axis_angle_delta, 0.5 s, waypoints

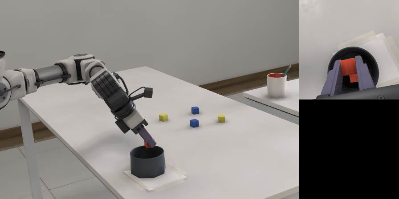R 633 -246 95, 51 -7 -86, -13 -99 0, 23. Camera 55 -1408 638, 43 85 -30, 88 -47 -7

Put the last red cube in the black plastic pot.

position: 0.4 -0.1 -6.1; rotation: -0.09 1.00 -0.02 1.2; gripper: 0.0
